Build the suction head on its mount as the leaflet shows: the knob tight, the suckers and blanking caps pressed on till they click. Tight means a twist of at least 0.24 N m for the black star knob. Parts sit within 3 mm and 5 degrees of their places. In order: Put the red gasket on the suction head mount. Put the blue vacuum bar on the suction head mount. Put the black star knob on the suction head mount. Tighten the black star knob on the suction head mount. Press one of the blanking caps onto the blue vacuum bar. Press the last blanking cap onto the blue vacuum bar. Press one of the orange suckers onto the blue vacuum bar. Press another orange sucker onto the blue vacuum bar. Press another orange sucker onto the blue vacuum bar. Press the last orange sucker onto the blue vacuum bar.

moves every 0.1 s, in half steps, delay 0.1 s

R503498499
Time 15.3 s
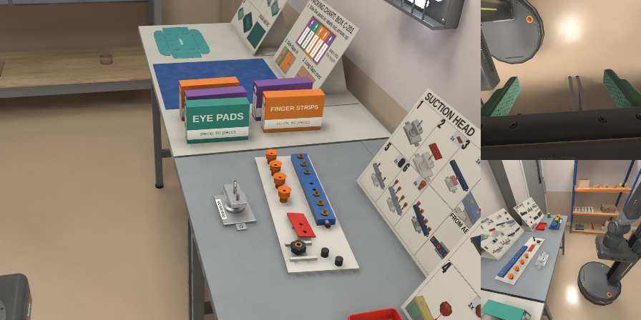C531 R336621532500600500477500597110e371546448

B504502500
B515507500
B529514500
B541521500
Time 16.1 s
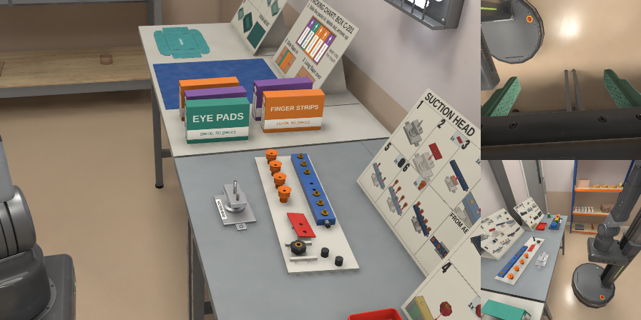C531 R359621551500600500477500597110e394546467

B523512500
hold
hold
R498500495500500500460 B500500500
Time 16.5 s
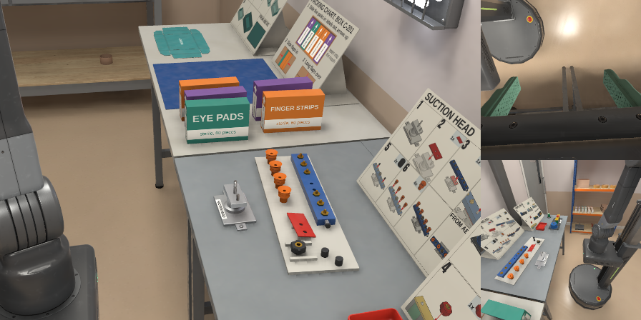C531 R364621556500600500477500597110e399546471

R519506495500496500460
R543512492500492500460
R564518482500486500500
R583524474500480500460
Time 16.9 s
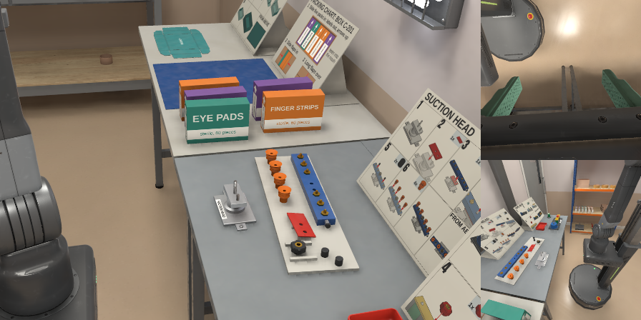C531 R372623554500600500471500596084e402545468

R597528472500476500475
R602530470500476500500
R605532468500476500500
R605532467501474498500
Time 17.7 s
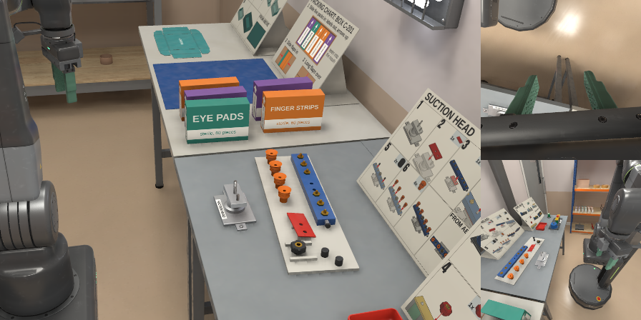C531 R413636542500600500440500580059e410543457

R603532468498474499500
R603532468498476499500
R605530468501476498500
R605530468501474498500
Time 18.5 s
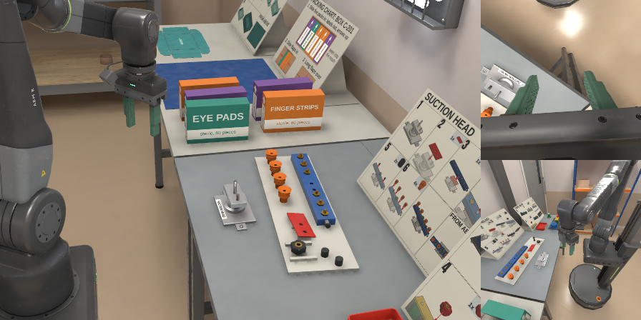C531 R459650529499600500414499551059e415544464

R607532469499474497500
R607532469499476497500
R606532471499476497500
R604532470499476497500
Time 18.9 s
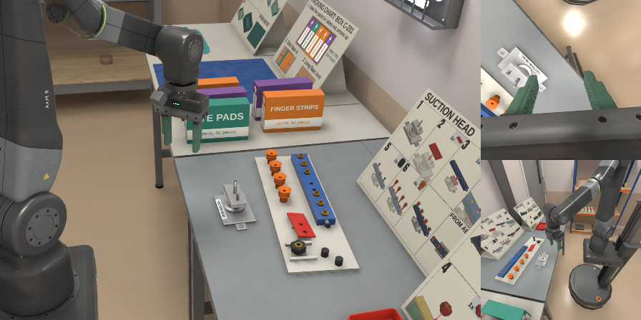C531 R479657524499600500407499536059e422545471

R605532468501474498500
R605530468501474498500
R605530468499476497500
R604532470499476497500
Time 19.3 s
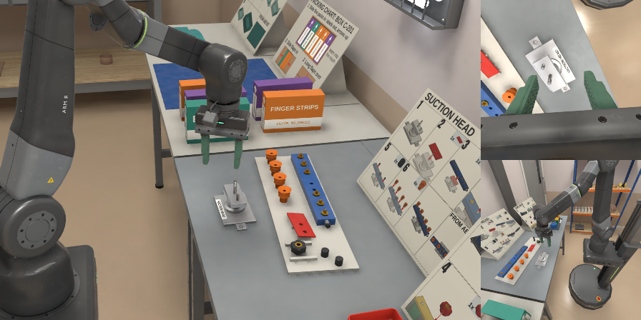C531 R504664517500600500401500515059e440551480

R604534470501474498500
R604534470500474500500
R602532470498476499500
R602530470499476497500
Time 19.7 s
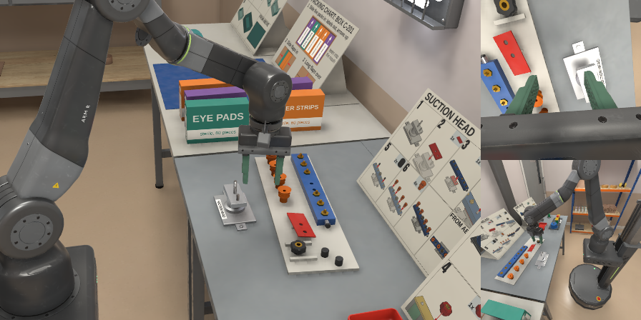C531 R527672511499600500400499497059e457559484

R599528471501476498500
R592530472501478498500
R573536477501482498500
R548540484501488498500
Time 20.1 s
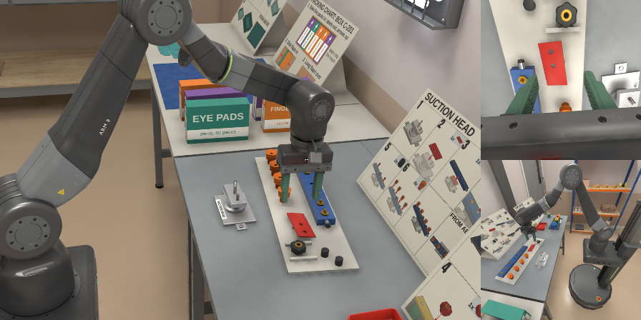C531 R546679506499600500402500480059e472569485

R523534492
R505524498
R498512499
hold
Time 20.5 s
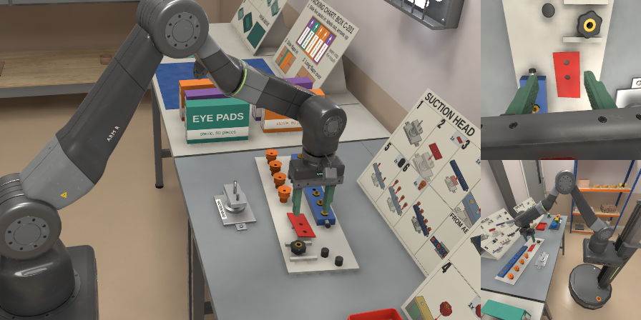C531 R550685505500600500402500478059e476572486

hold
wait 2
R498498499500498500500
R497498497
hold
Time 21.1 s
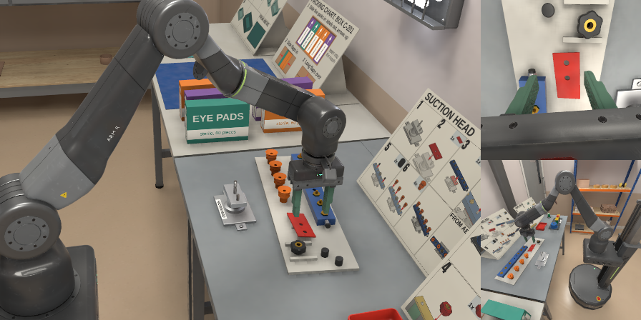C531 R550685505500600500403500477059e476572486

hold
R498498499
hold
R498500499
R494512499
R487528501500502500500
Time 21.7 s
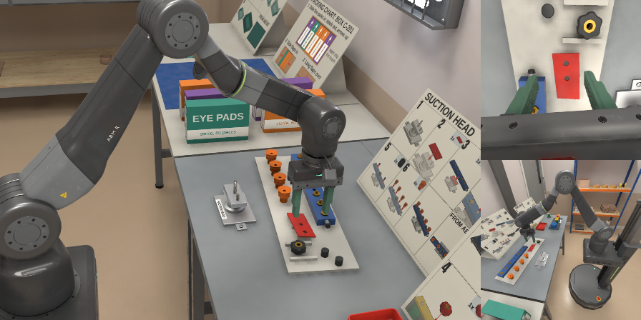C531 R549686505500600500403500477059e476572486

R485538500
R488538502
R491534501
R496528500
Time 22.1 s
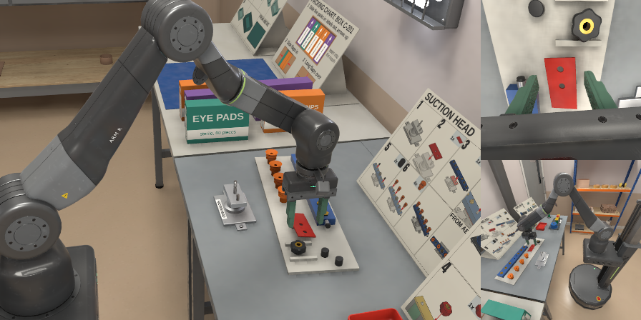C531 R547694505500600500402500478059e478575488

R498522499
R498516499
R499512497
R499510497
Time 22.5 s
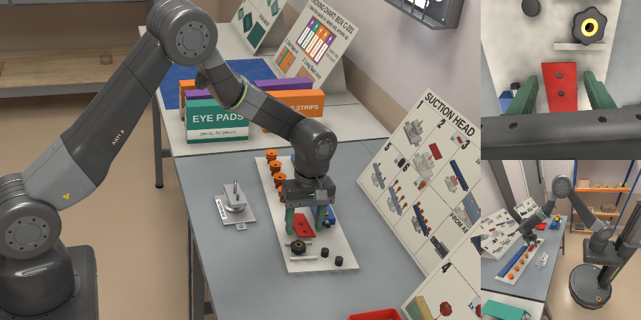C531 R547698505500600500402500478059e480577489

hold
hold
R498502499500500500460
R498502499500500500460
R498502499500500500460
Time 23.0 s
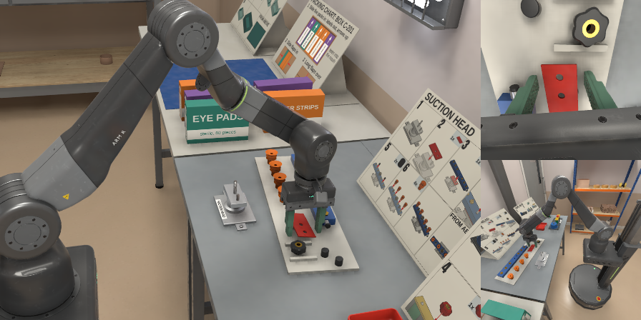C531 R547699505500600500402500478058e480577489

R498502499500500500460
R498502499501500498490
R498502499500500500490
R498500499500500500490
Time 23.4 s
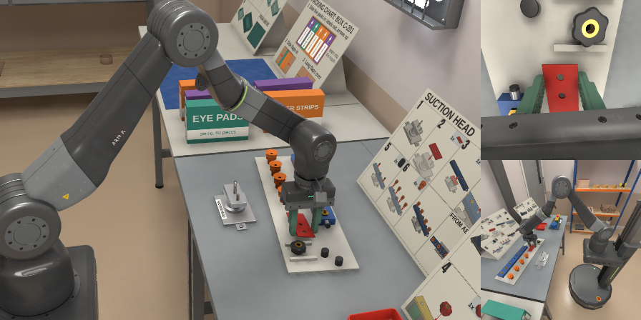C531 R547699505500600500402500478042e480577489

R498492499
R498482499
R498472499
R498470499
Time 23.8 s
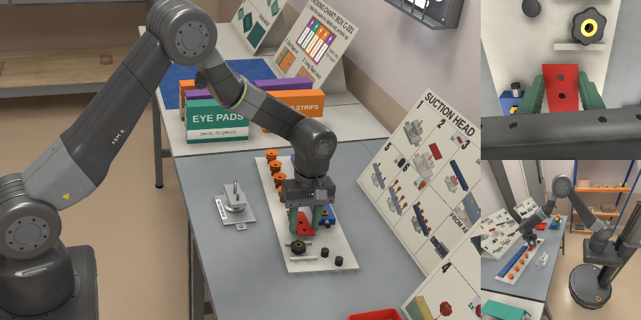C531 R547696505500600500402500478042e479576489

R498474499
R498484499
R498492499
hold
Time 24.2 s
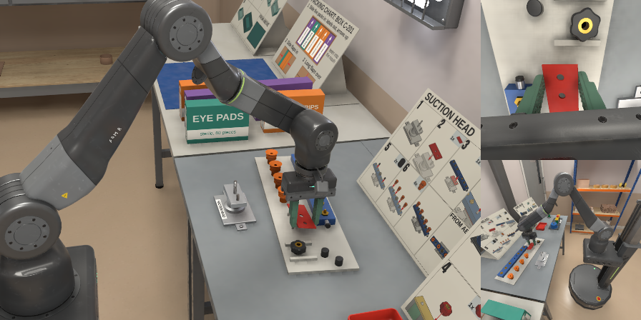C531 R547692505500600500402500478042e478574488

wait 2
R486492503501500498500
R472484510500500496500
R453472519501500492500
R439466526502500490500
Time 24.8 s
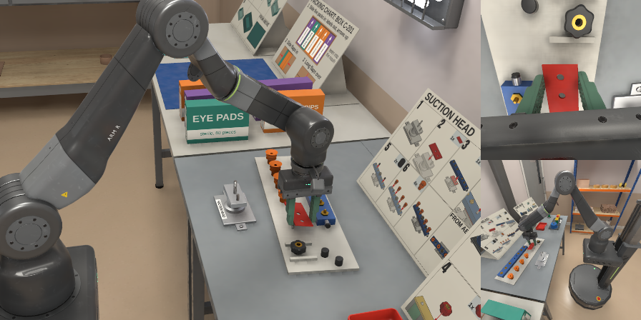C531 R543690507502600500402502478042e472569488

R428460532502498490500
R422458536502498490500
R419458537503500488500
R419458537503500488500
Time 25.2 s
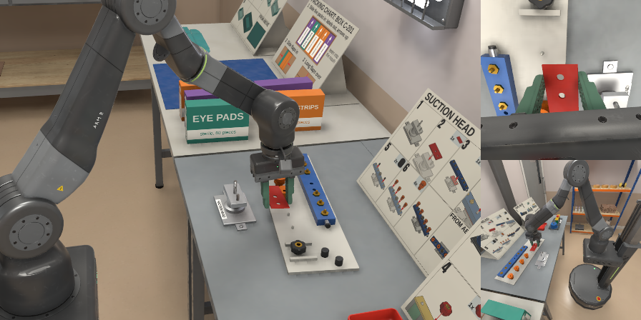C531 R529683513509600502403510477042e460562487

R424460535503500488500
R433466530504498491500
R449488522502498494500
R466512514502500496500
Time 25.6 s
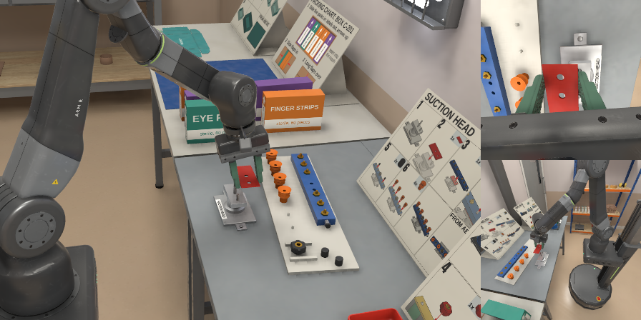C531 R513675520518598504404519477042e444554485

R482522507
R493518501
R498510499
R499504497
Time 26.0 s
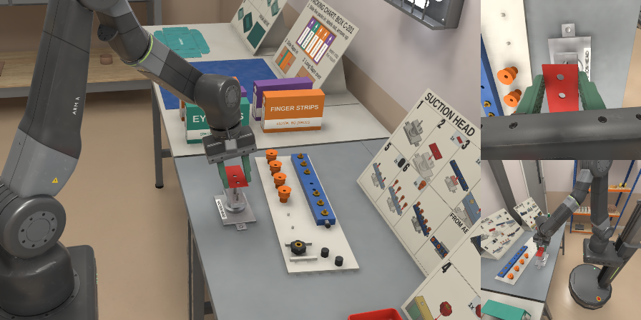C531 R508678522520598505405520478042e443554487

hold
hold
R501500498
R501504498
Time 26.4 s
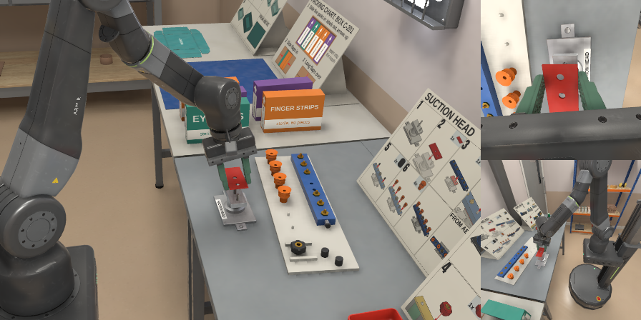C531 R508679522520598505405520478042e443554487

R501506498
R499506497
R498504499
R498504499
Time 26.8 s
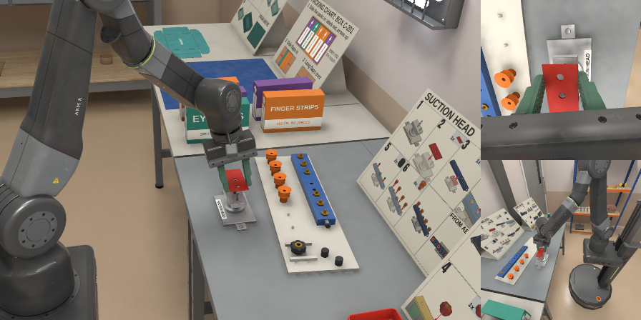C531 R509680522520598505405520478042e444554487

R498506499
R499508497
R499508497
R499508497
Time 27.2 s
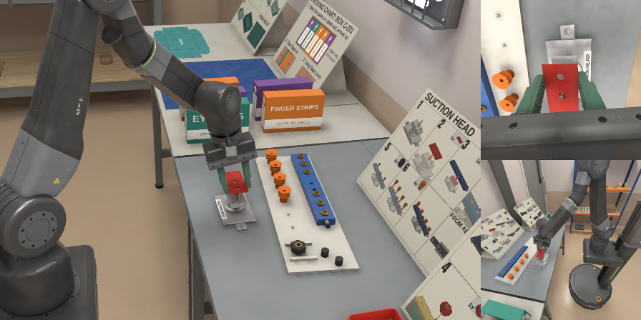C531 R509682522520598505405520478042e445555488

R498508499
R498508499
R499506497
R499504497
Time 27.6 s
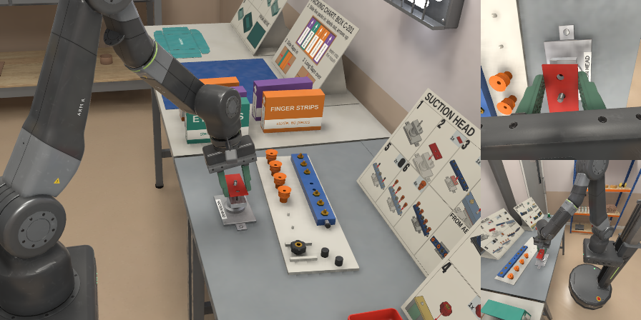C531 R509684522520598505405520478042e446556489

R498502499
R496502498
R496504498
R494504498
R495502496
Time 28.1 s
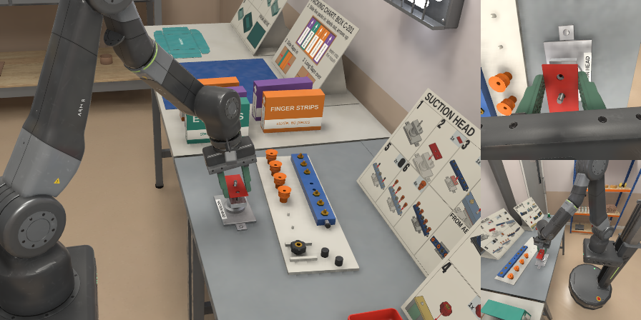C531 R509684522520598505405521478042e446556490

R498502495
hold
R499502497
R499504497
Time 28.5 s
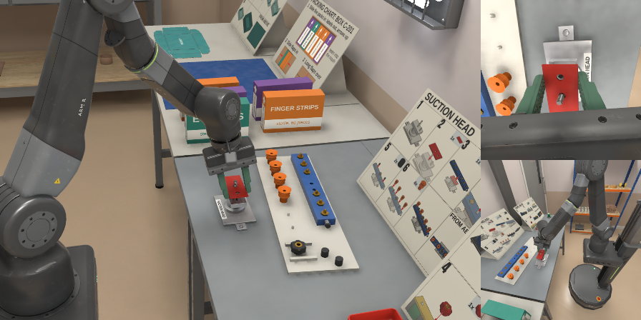C531 R509685522520598505405521478042e446556490

R497506497
hold
hold
hold
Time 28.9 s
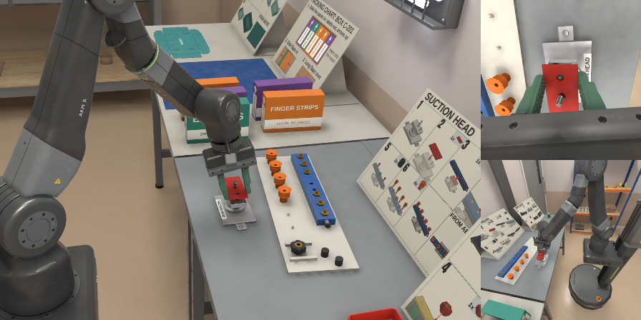C531 R509685522520598505405521478042e446556490

R497506497
R497514497
R497518497
R497518497
R497512497
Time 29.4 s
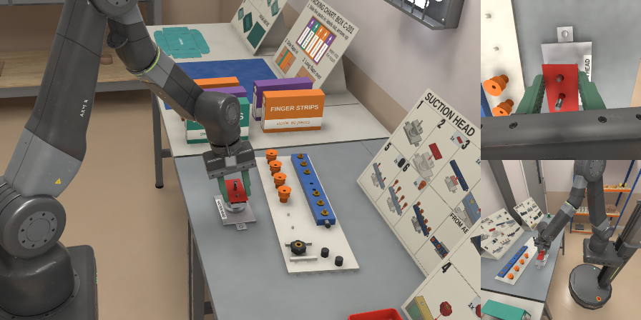C531 R509688522520598505405521478042e448557491

R497508497499500502514
hold
hold
hold
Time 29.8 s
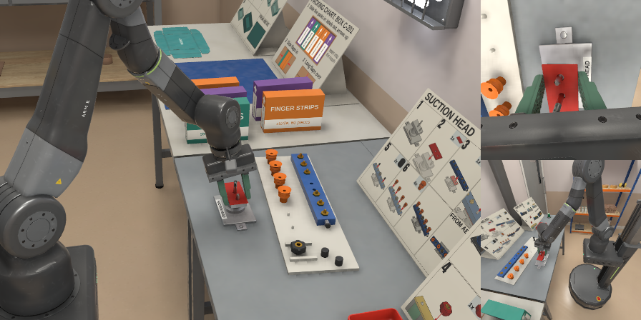C531 R508690522519598505405520478056e449558492

R498498499
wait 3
R499480497
R499462497
R498446499
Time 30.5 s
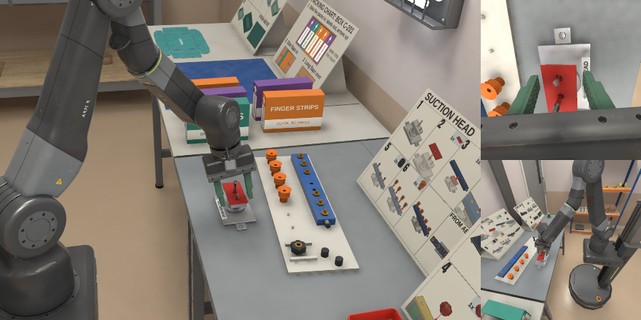C531 R508687522519598505405520477056e447557490

R503438503500500500504
R527442514499502502500
R552458526498504506500
R573484538498506510500
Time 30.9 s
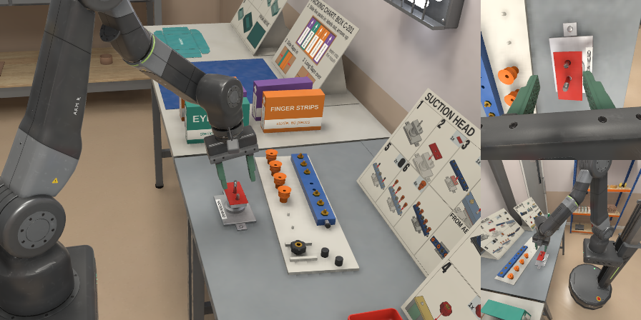C531 R512675524519598504404519478056e445555488

R585504545498506510500
R591516547498506510500
R590516549498506510500
R591516547500506511500
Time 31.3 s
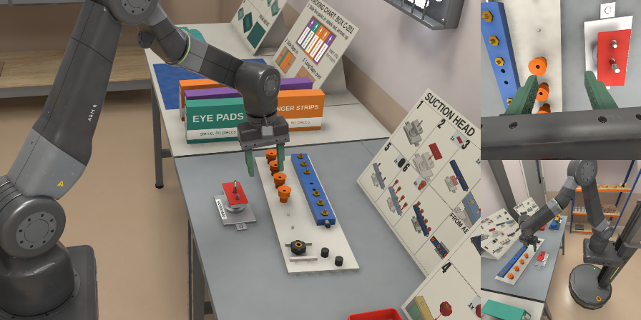C531 R530676535511599502402511482060e460566498

R589514547501506509500
R585514545499506508500
R580516543499504508500
R560528532499504506500
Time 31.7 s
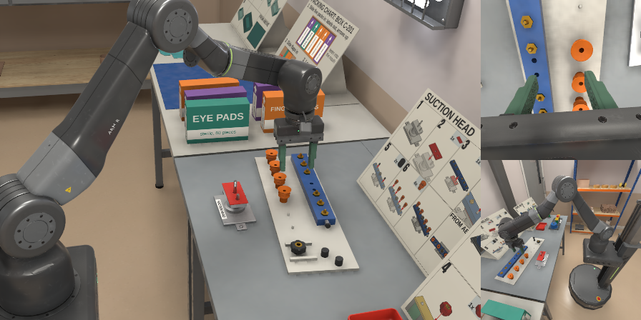C531 R549680546503600500401503487060e475584507

R538536518501504503500
R517532507502502501500
R504524500
R500512500
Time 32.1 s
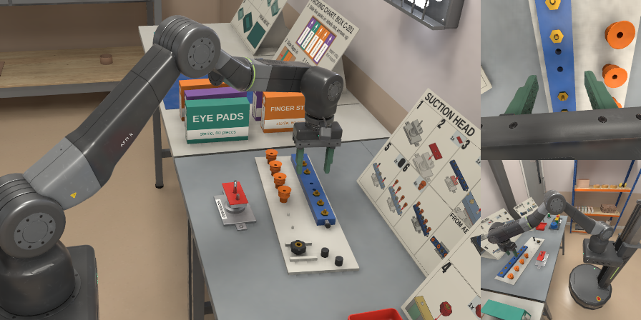C531 R556687550500600500401500488060e481592510

hold
hold
hold
hold
hold
